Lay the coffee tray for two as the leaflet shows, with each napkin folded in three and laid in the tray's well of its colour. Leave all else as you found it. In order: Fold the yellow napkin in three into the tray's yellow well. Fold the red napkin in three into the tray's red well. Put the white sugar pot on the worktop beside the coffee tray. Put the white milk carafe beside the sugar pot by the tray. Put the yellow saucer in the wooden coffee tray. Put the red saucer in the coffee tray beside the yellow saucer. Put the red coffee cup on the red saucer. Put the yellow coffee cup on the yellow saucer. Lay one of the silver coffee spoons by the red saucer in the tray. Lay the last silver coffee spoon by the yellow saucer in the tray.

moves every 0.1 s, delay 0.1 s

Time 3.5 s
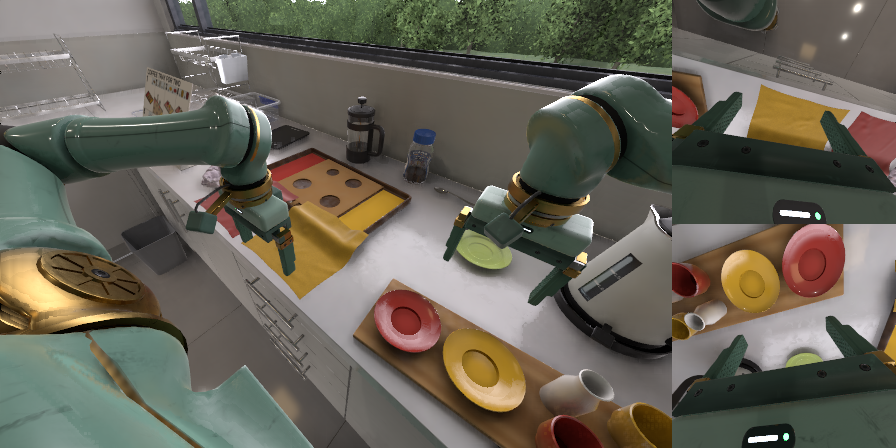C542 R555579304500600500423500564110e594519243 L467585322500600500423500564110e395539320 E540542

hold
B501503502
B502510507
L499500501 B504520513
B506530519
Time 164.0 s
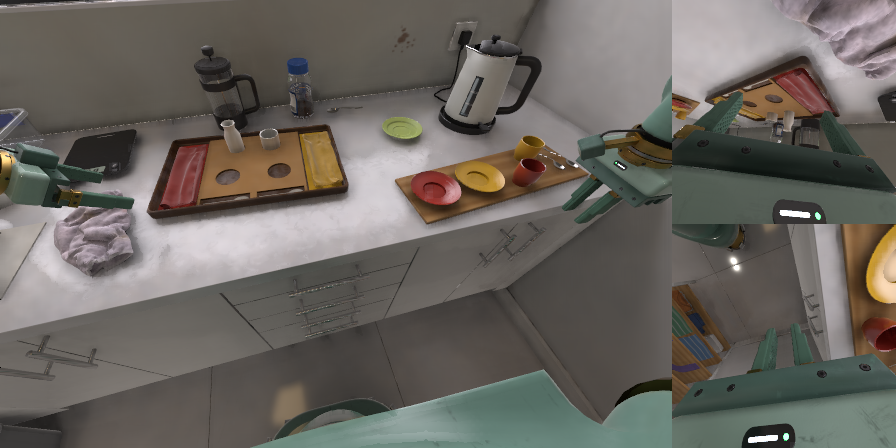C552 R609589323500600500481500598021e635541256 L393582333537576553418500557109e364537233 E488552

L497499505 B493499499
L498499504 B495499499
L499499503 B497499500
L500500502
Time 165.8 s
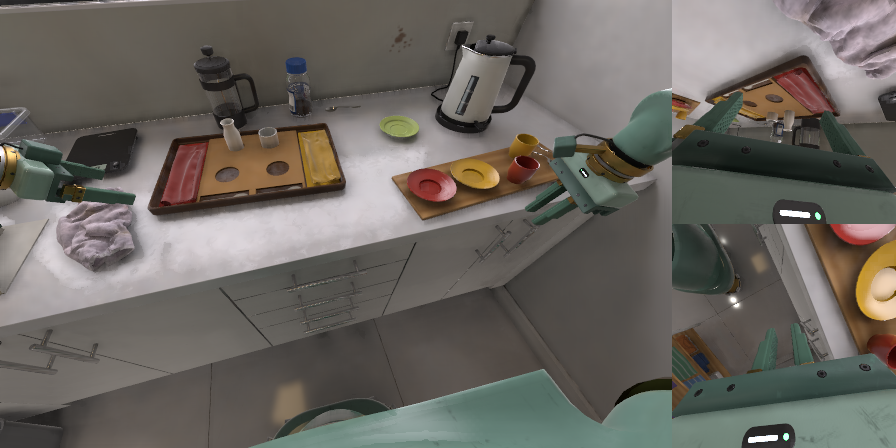C552 R594596328478597509501491600021e635541255 L392583335537576553418500557109e364537235 E488552

R460501511500523526500e502499497
R460497512498527529500e501499497
R462494515496530531500e501499496
R467490517493533532500e501498497 Le499499500
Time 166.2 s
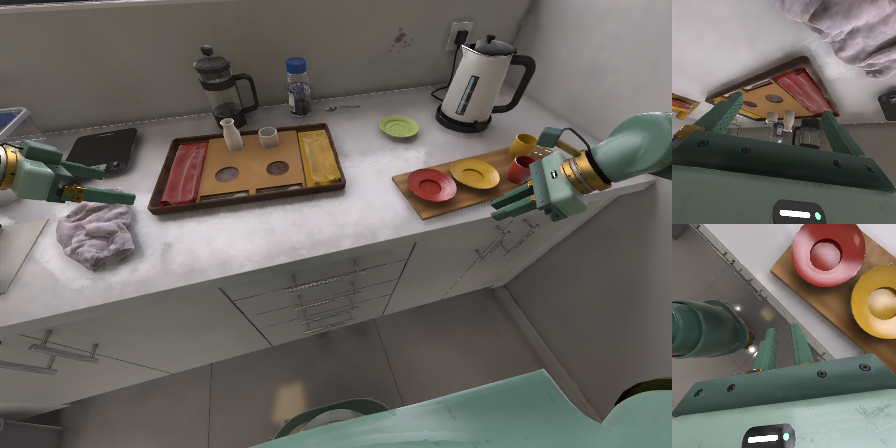C552 R577597333450584521536498593021e635541255 L392583335537576553418500557109e364537235 E488552

R475488519491536533500e501498497
R484489521488538534500e501499496
R493489523487539534500e501498497 Le500503500
R503493523486539533500e500499498
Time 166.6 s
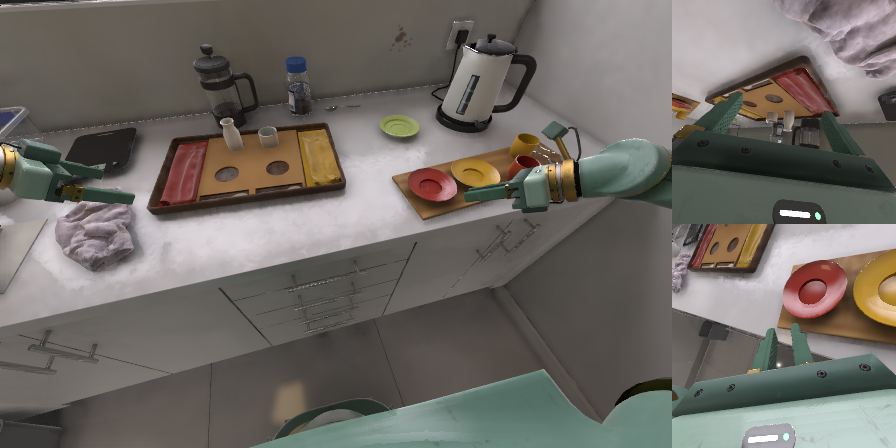C552 R566592341432559543570535562021e635540254 L392582335537576553418500557109e365536235 E488552

R512497523486539532500e500498498 Le499501500
R520501521486539530500
R527507516486537527500
R530509512487535524500
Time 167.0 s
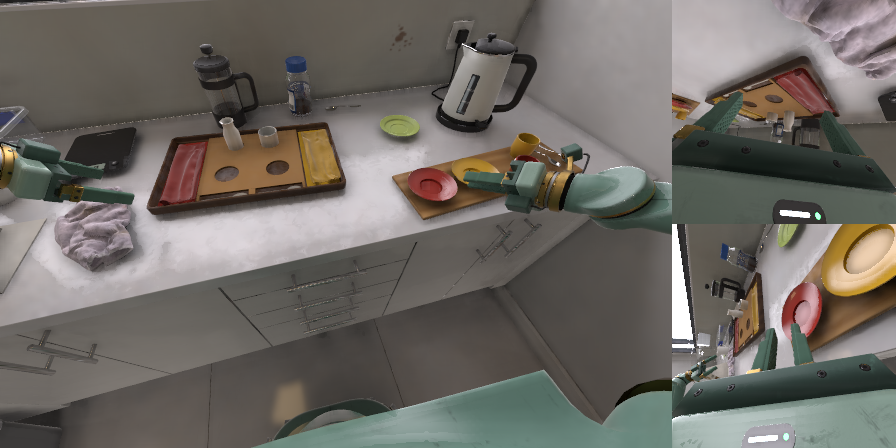C552 R570591351441541570564576509021e635538254 L392582335537576553418500557109e364536235 E488552

R531512508489533521500e500497501
R531514504490530518500e500497501
R529514501492526515500e500498501 Le500502500
R526514498493522512500e500499500
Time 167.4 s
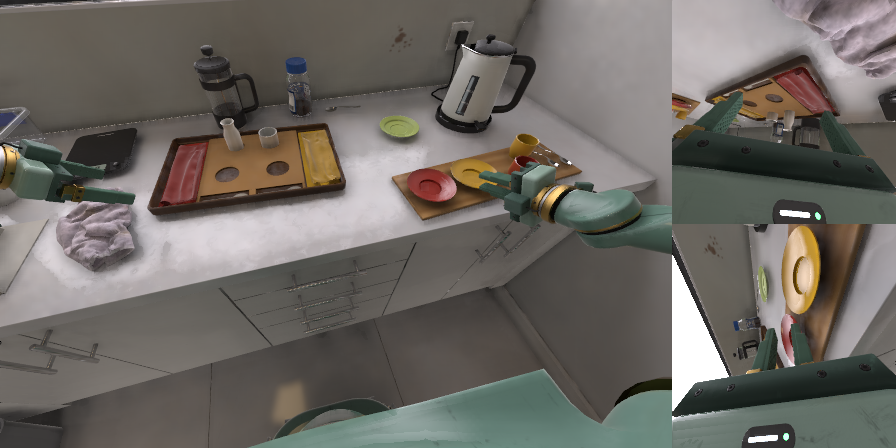C552 R583596355466540585532590471021e635539254 L392583335537576553418500557109e364536235 E488552

R521511497495518509500e500499499
R515508497497513506500e500499500
R510505497498508503500
hold
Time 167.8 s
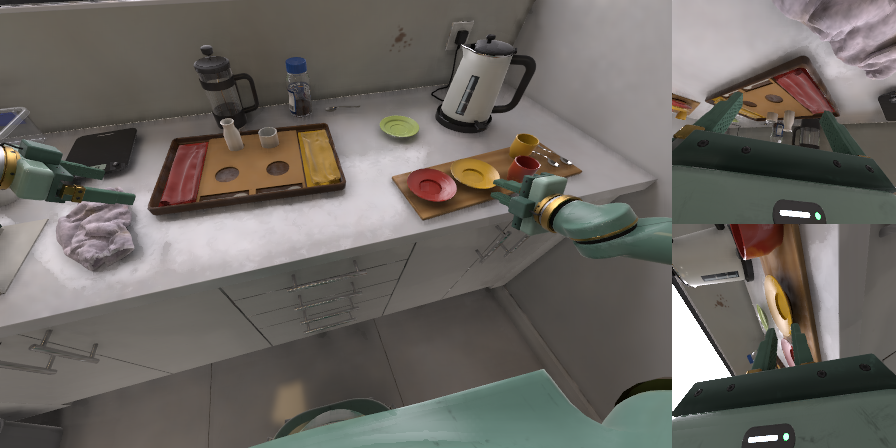C552 R592601354483543589509590458021e635538254 L392583335537576553418500557109e364537235 E488552

R501501499
R500500500500500500500
hold
hold
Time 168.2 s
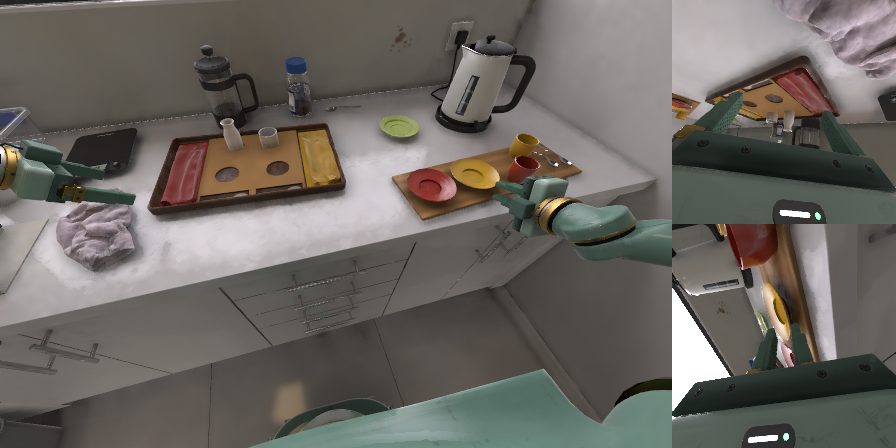C552 R594602354485543589507590457021e635538254 L392583335537576553418500557109e364537235 E488552

hold
R500501500500500500503
R499502501
R499504503501500500500
R499506504502500500493
R500506504502500500500
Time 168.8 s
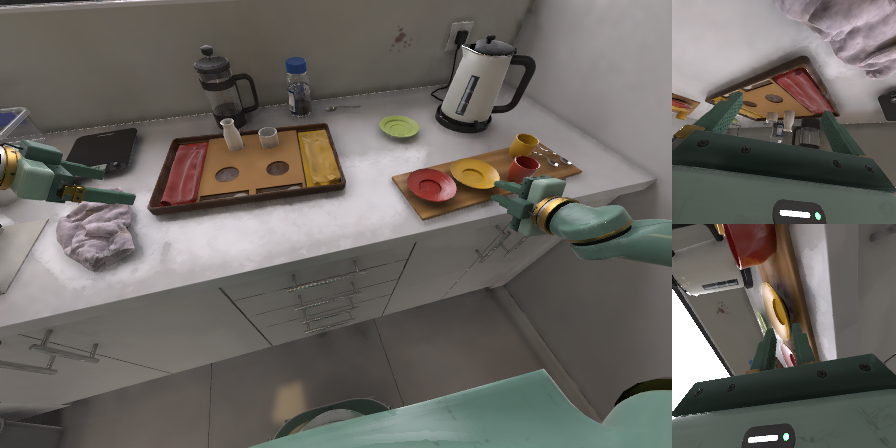C552 R593603355485543589507590458024e635539255 L392583335537576553418500557109e364537235 E488552

R500505505502500500500
R499505506
R499505507501500501500
R499504507501500501500
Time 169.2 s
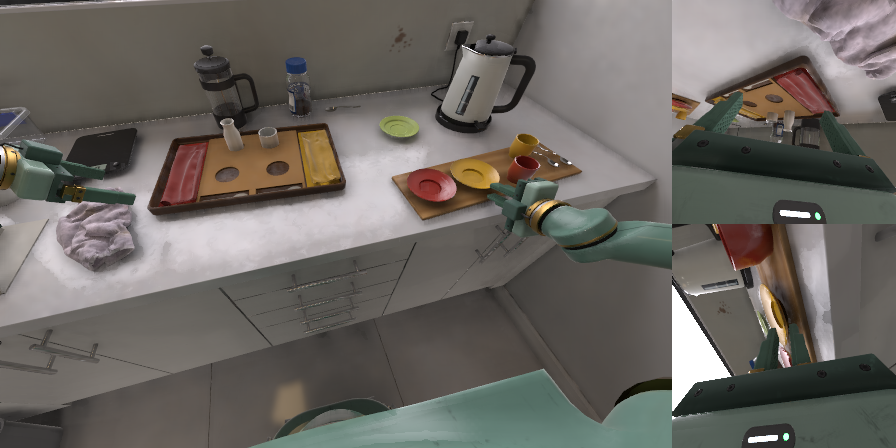C552 R593606357485541590507591460017e634541258 L392583335537576553418500557109e364537235 E488552

R499503506501500500500
R499502504501500500500
R500501503
hold
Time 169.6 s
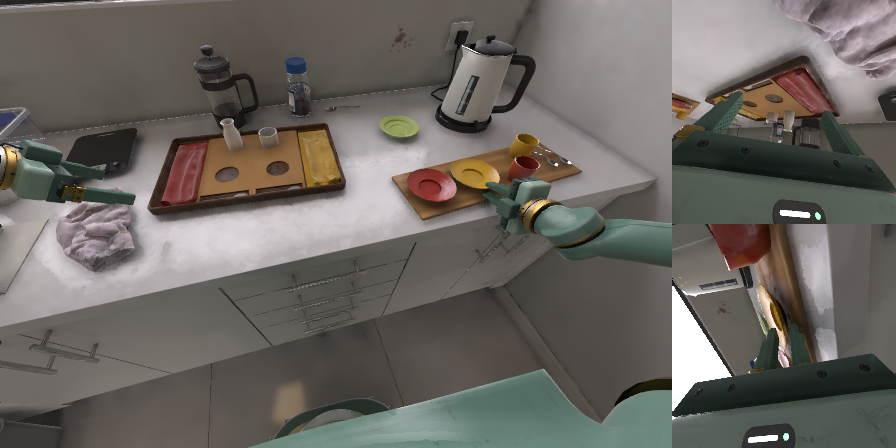C552 R592607360485539591506592461017e634542261 L392583335537576553418500557109e364537235 E488552

hold
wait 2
R499500501
R499500502
R499499504
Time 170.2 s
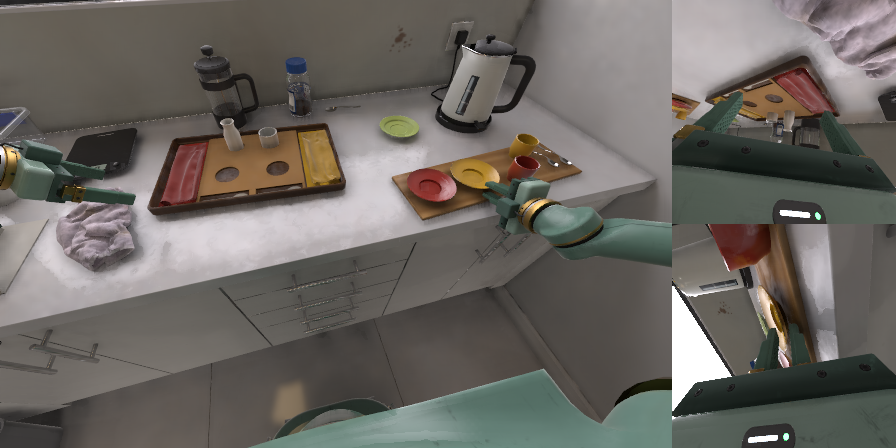C552 R592607361485539591506592461017e633542262 L392583335537576553418500557109e364537235 E488552

R499499506
R499499507
R499499506
R499499504
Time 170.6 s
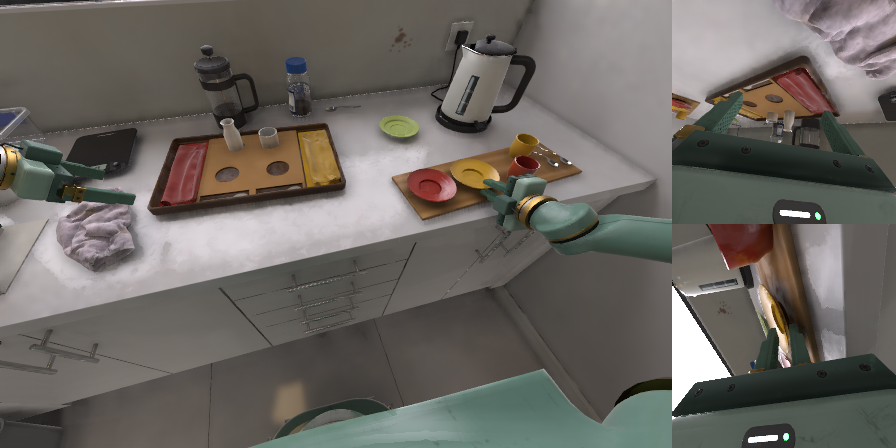C552 R592607363485539591506592462017e633543263 L392583335537576553418500557109e364537235 E488552

R499500503
hold
hold
hold
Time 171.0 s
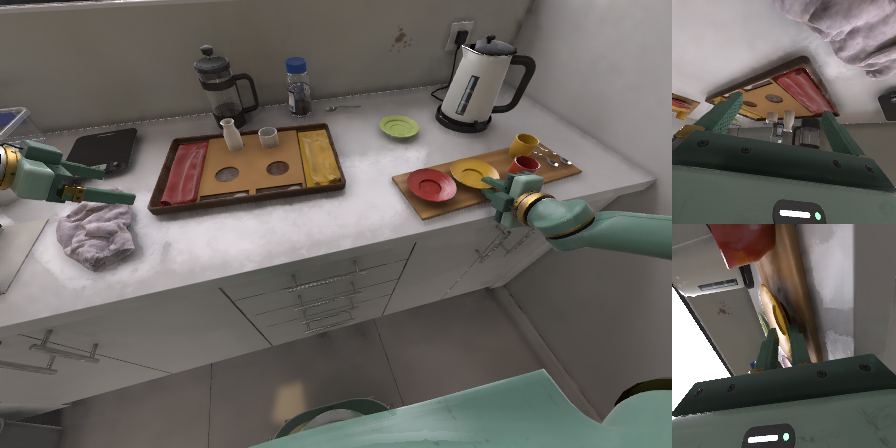C552 R592607365485539591506592461017e633543265 L392583335537576553418500557109e364537235 E488552

R500499500500500500494
hold
hold
hold
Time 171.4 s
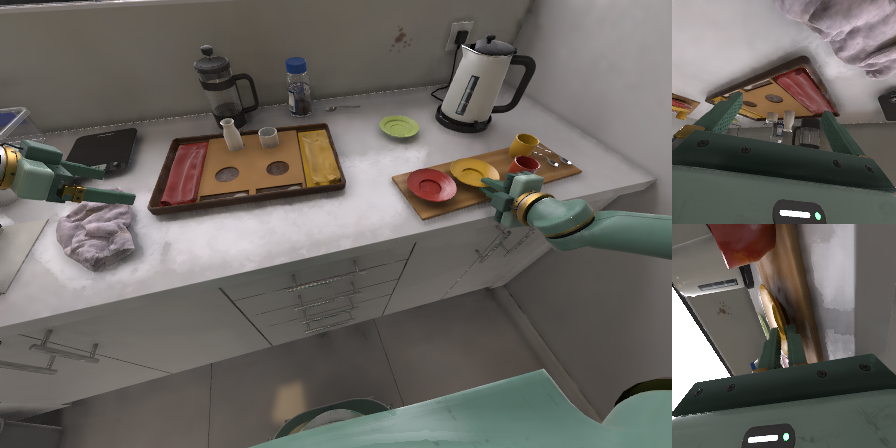C552 R592607365485539591506592461011e633543265 L392583335537576553418500557109e364537235 E488552

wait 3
R500500499501500500503
hold
R500499499500500500496
R500499500
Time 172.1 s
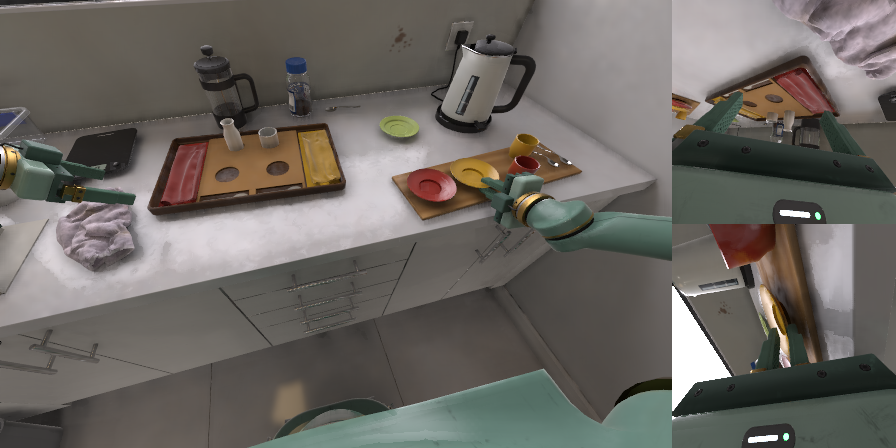C552 R592607365485538591506592462014e632543265 L392583335537576553418500557109e364537235 E488552

hold
hold
hold
R500499499500500500494
hold
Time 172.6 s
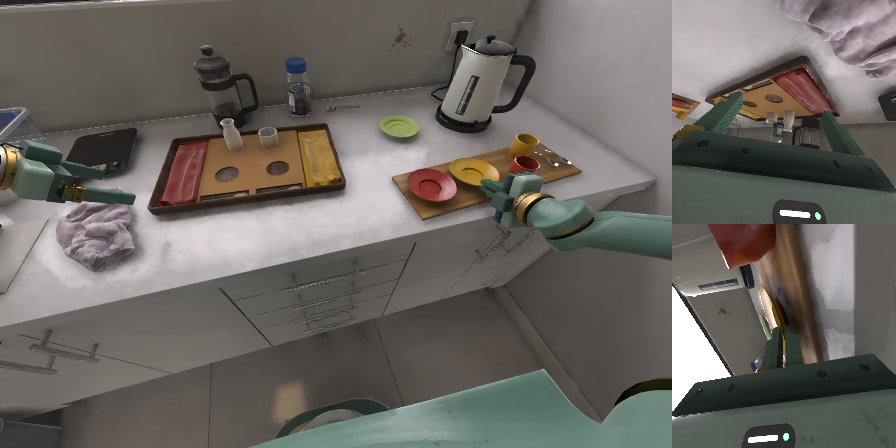C552 R592607365485539591506592462006e633543265 L392583335537576553418500557109e364537235 E488552

hold
hold
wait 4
R501499500
hold
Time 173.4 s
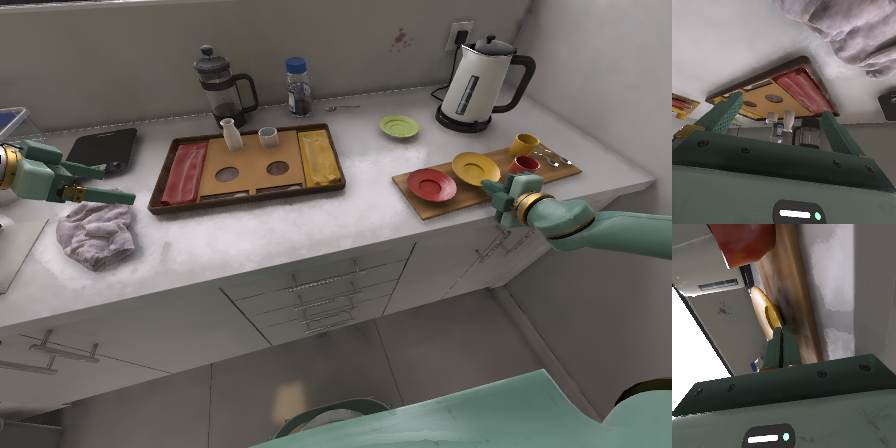C552 R592607365485539591506592462002e633543264 L392583335537576553418500557109e364537235 E488552

hold
R500499499
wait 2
R500498500
R500496500
R500494500
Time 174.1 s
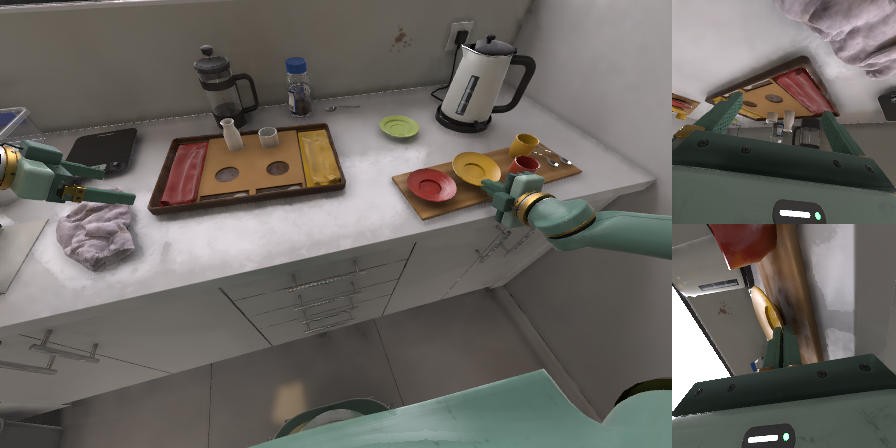C552 R592607365485539591506592462002e633543264 L392583335537576553418500557109e364537235 E488552

R500492499
R500491499
R500491499
R500493500
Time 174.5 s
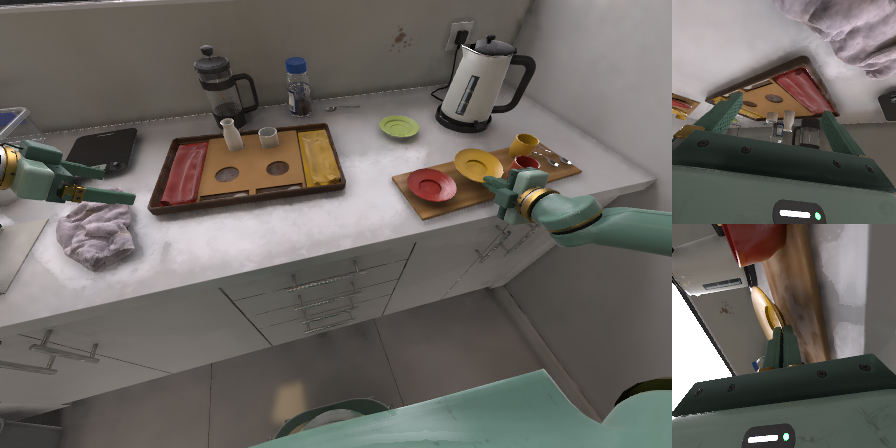C552 R592604365485539591507592462002e633542263 L392583335537576553418500557109e364537235 E488552

R500495500
hold
hold
hold
R497493504500500500500
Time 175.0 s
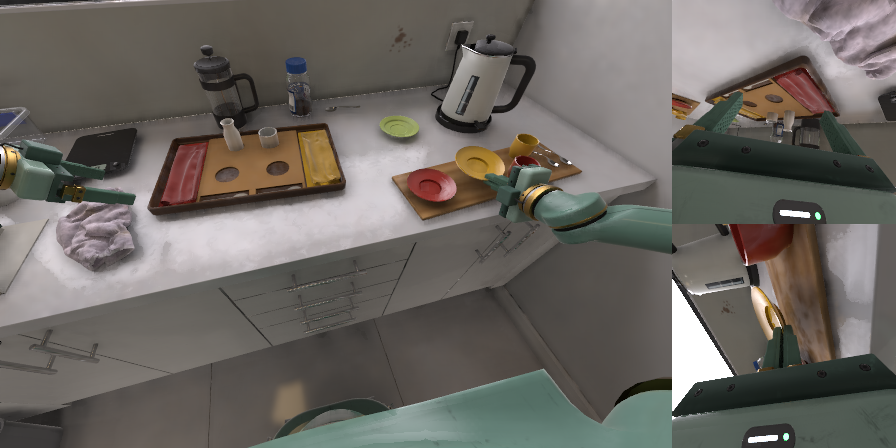C552 R592602365485539591507592462002e633542262 L392583335537576553418500557109e364537235 E488552

R493486509499500500500
R486480515497499499500
R480478518497499499500
R473482520497498500500
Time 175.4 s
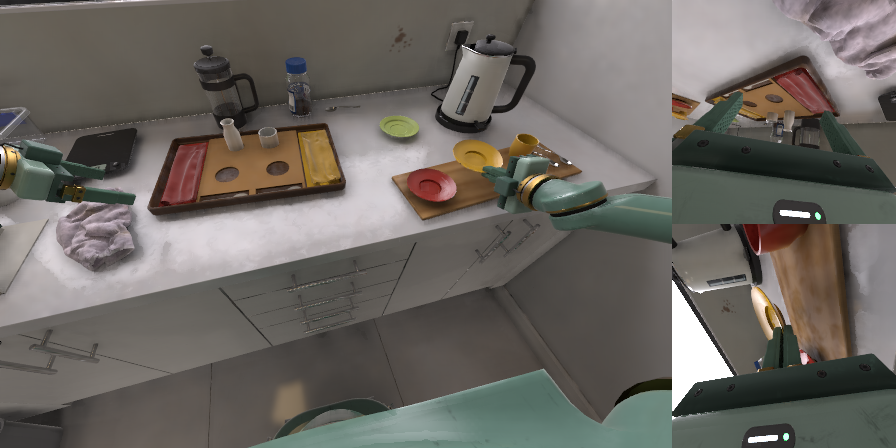C552 R589598368485541590507591459002e633542264 L392583335537576553418500557109e364537235 E488552

R467488520498498500500
R463492520499499499500
R460493520499499499500
R457494519498498500500
